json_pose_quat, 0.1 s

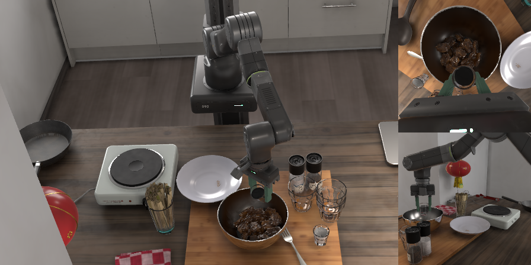R 747 144 152, 1 0 -100, -65 -76 -1, 45. Camera 1958 179 1462, -75 -12 -65, -7 99 -10
{"arm": {"position": [0.747, 0.144, 0.152], "rotation": [0.004, -0.939, 0.345, -0.003], "gripper": 0.045}}

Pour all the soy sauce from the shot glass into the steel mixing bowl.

{"arm": {"position": [0.750, 0.147, 0.149], "rotation": [0.026, -0.917, 0.393, 0.057], "gripper": 0.039}}
